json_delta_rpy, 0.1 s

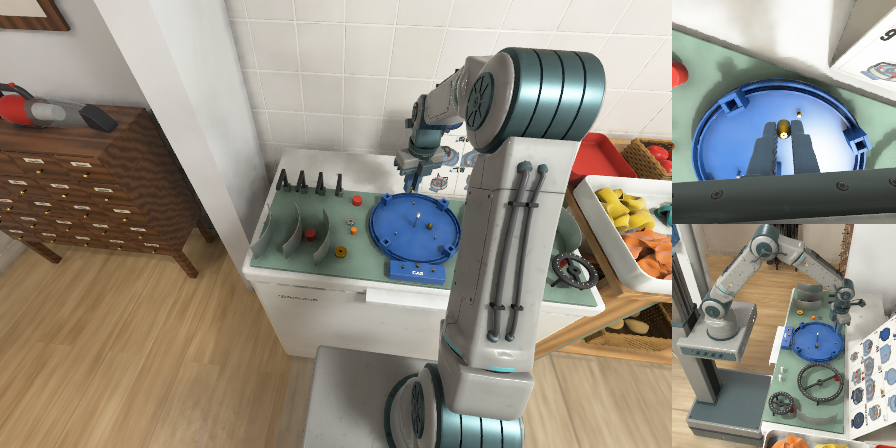R 599 28 95, 0 0 -100, 40 -92 0, 13. Base. Camera -2 160 660, 62 8 -78, 13 -99 0

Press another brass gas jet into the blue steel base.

{"arm": {"position": {"x": -0.4, "y": -6.1, "z": -9.0}, "rotation": {"roll": -0.4, "pitch": 0.0, "yaw": -2.6}, "grip": 0.00}}
